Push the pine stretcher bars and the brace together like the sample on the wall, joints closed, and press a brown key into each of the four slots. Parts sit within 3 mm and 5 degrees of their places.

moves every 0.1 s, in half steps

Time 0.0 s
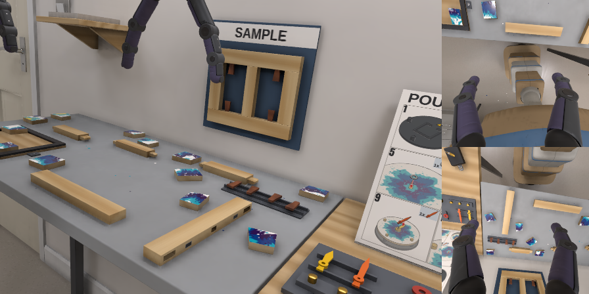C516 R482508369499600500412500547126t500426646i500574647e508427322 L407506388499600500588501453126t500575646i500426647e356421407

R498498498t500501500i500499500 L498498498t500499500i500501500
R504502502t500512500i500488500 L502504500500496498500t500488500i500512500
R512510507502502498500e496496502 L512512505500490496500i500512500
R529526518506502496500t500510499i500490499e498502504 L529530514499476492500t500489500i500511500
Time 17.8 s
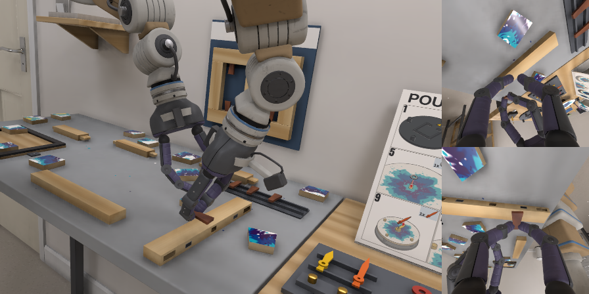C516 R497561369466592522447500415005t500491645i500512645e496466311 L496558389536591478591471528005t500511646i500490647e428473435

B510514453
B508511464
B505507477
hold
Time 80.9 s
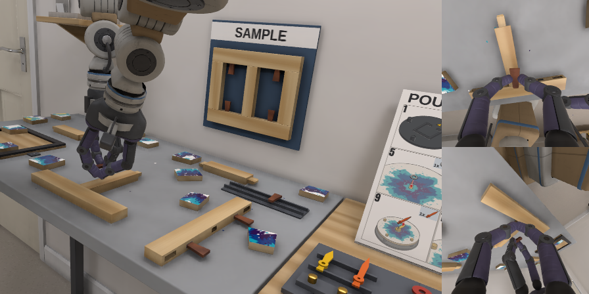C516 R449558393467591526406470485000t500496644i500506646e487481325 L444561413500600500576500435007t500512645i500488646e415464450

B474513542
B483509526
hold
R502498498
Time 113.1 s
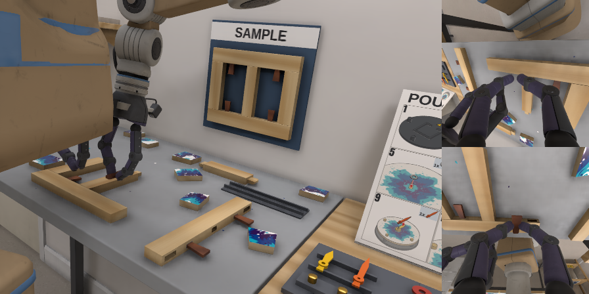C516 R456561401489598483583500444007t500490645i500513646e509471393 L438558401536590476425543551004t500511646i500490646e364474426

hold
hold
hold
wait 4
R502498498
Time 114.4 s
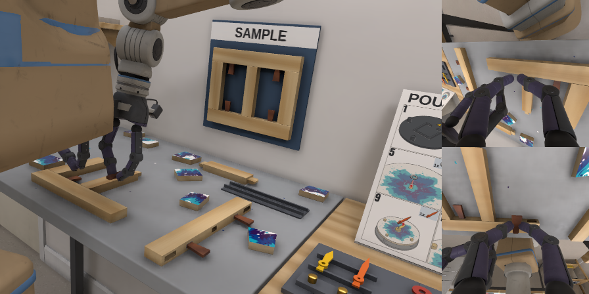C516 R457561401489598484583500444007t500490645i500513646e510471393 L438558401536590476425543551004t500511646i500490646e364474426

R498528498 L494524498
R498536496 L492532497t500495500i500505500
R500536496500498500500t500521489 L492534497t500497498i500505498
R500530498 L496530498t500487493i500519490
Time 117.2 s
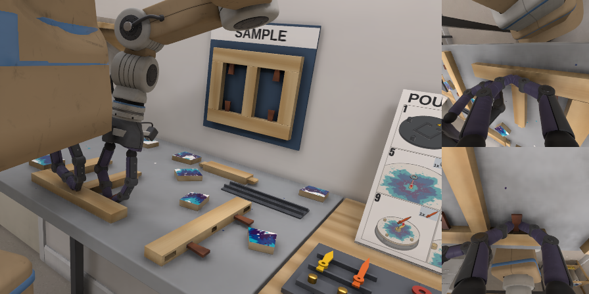C516 R455572399489598483583500444006t500490645i500513646e507479393 L436569401536590476426544551000t500500642i500492646e363482425

R497498490
hold
hold
hold
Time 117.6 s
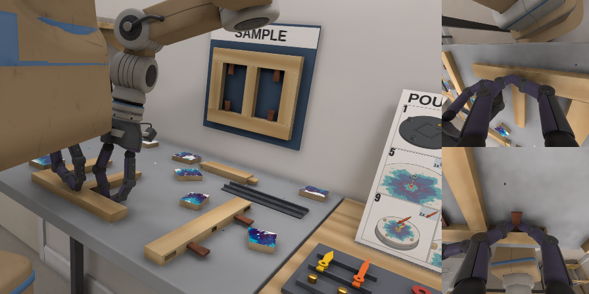C516 R455572398488598482583500444006t500490645i500512645e508480393 L436569401536590476426544551000t500500642i500492646e363482425

hold
hold
R498498496e496494502
R498500494
R497500492
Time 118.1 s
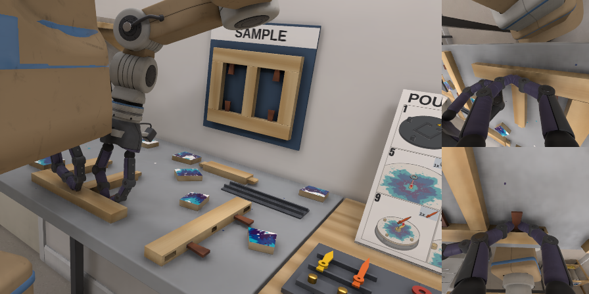C516 R455572398488598483583500444005t500490645i500512645e507479393 L436569401536590476426544551000t500500642i500492646e363482425

R495500490
hold
R495498490
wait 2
R495500490498498502500
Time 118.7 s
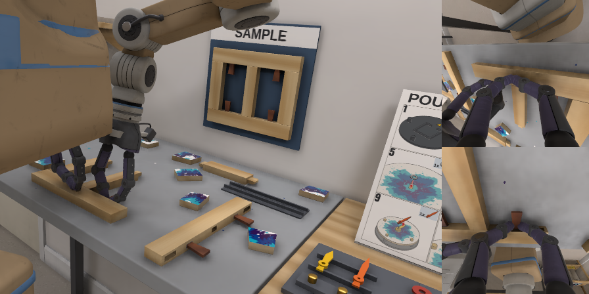C516 R455572398488598483583500444005t500490645i500512645e507479393 L436569401536590475426544551000t500500642i500492646e363482425

hold
hold
R498498496t500515493i500475487
R500498500500500500500t500505498i500491497
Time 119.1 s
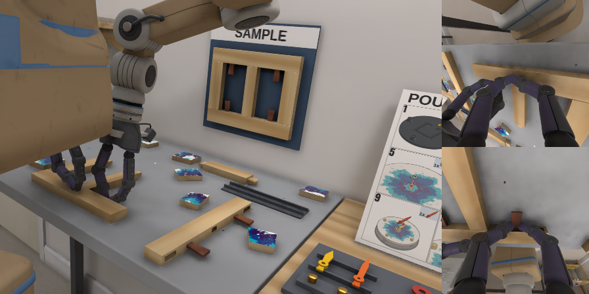C516 R455572398488598482583500444006t500490645i500512646e507479393 L436569401536590475426544551000t500500642i500492646e363482425

R502498502t500499500i500501500
R502496502t500497500i500503500
R502482500t500495500i500504500
R504464500t500481500i500517500
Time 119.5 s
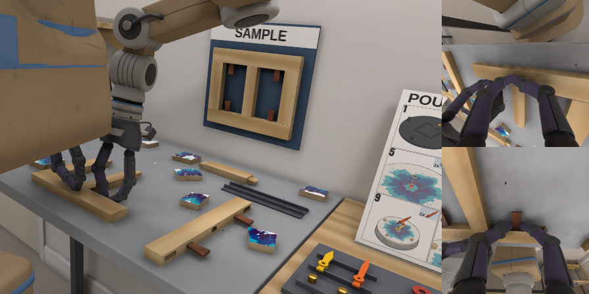C516 R455571398488598483583500444013t500486645i500516646e507478393 L436569401536590476426544551000t500500642i500492646e363482425

R506438500500506498500t500478500i500520500
R506420504500516498500t500484500i500515500
R517428511498534496500e522446497
R525452518496554494500e526454492
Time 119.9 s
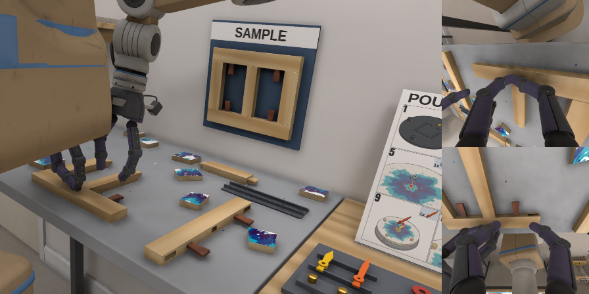C516 R456557399487598484575499434051t500466646i500533646e511469392 L436569401536590476426544551000t500500642i500492646e363482425

R534474526496574492500
R540490532494586492500
R540496534494590492500
R540498532494590492500
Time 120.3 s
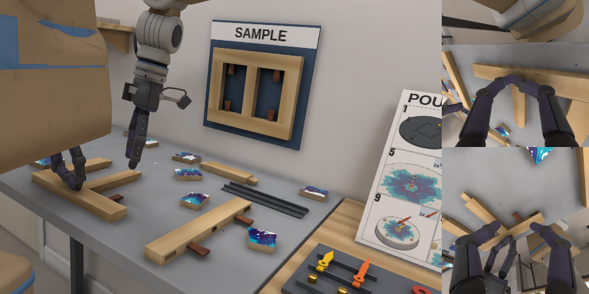C516 R464554406485598488525493404052t500465646i500534646e518467389 L436569401536590476426544551000t500500642i500492646e363482425

R540500532494590494500
R540500532492588497500e527502488
R540500532492590499500e527492488
R538498534492592501500
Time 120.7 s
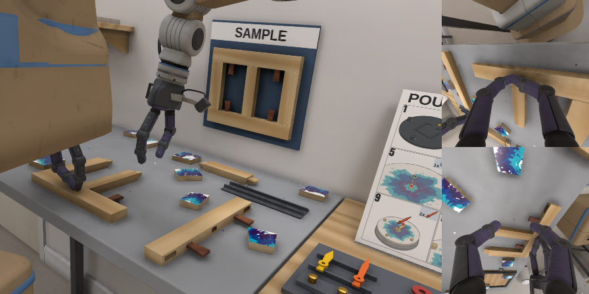C516 R472554413482598494461487409052t500465646i500534646e524468386 L436569401536590476426544551000t500500642i500492646e363482425

R540498534490592501500
R538498532490590503500
R540498532488590503500
R540498532488590505500
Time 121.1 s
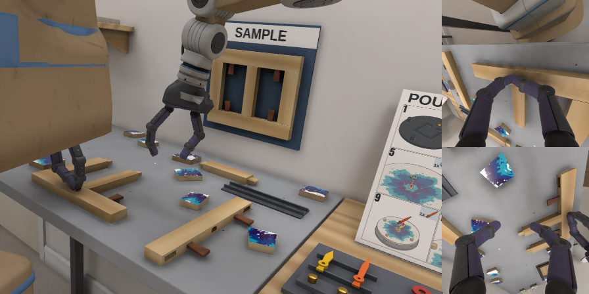C516 R480554421478598500413480454052t500465646i500534646e530471383 L436569401536590476426544551000t500500642i500492646e363482425

R538498532488590507500
R540498534486588507500
R540500532485588509500
R538500532485590509500e508510494
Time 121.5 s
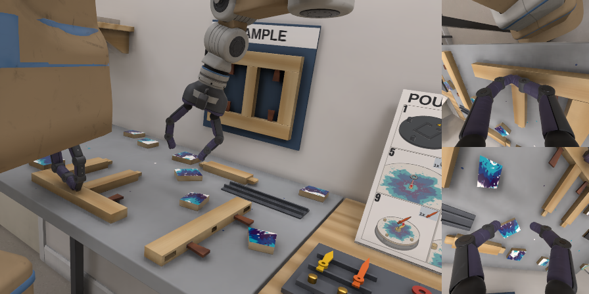C516 R488554428474597505405474519052t500465646i500534646e533474380 L436569401536590476426544551000t500500642i500492646e363482425

R538500532485590511500e508508494
R540498534485588511500
R540498532485586513500
R540498534483590515500
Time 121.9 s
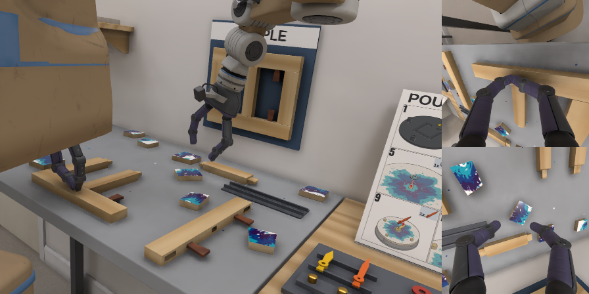C516 R496554436471595511440473575052t500465646i500534646e534476379 L436569401536590476426544551000t500500642i500492646e363482425

R538500532483588517500
R538504532483586517500
R538512534481586517500
R536518534481586519500
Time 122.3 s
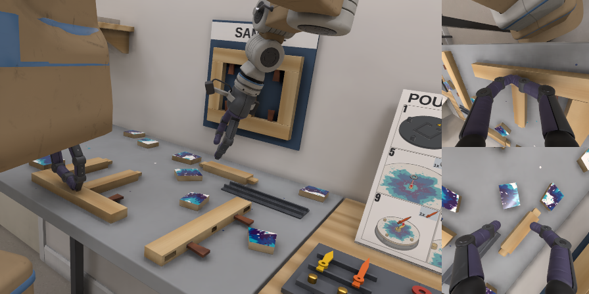C516 R504556444468593517501482598052t500465646i500534646e533480379 L436569401536590476426544551000t500500642i500492646e363482425

R536520530481580519500
R534520526483570519500
R523514521489552515500
R515508511493534508500
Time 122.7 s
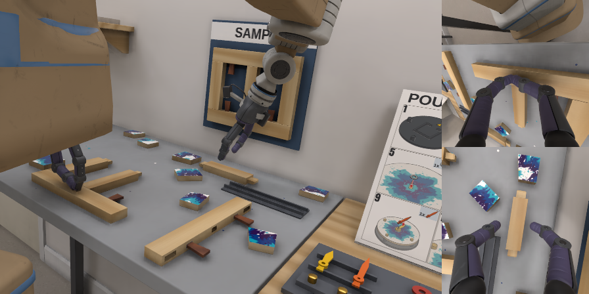C516 R511560450466591522550498587052t500465646i500534646e528483382 L436569401536590476426544551000t500500642i500492646e363482425

R506502504496516502500
R502498498500506500500
R498498496
hold
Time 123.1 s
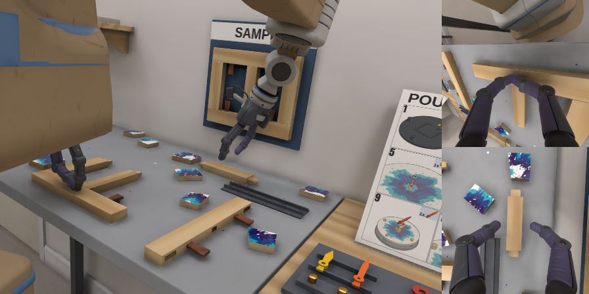C516 R512561451466591524557500582052t500465646i500534646e528484383 L437569401536590476426544551000t500500642i500492646e363482425

hold
hold
R500514496
R498532496
R498542496
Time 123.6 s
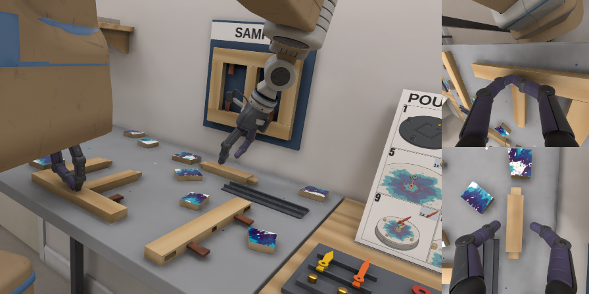C516 R512564451466591523556500583052t500465646i500534646e526485383 L437569401536590476426544551000t500500642i500492646e363482425

R496540496
R498532496
R498520496
R500508496
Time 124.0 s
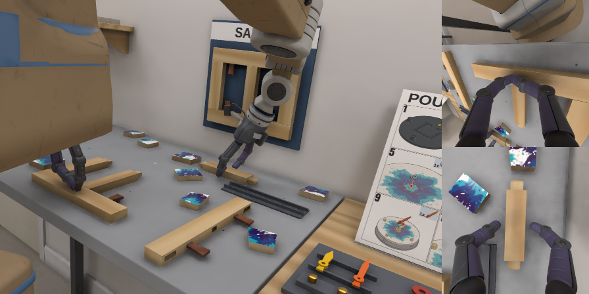C516 R511571451466591523556500583052t500465646i500534646e522489385 L437569401536590476426544551000t500500642i500492646e363482425

hold
hold
hold
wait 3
R498498494
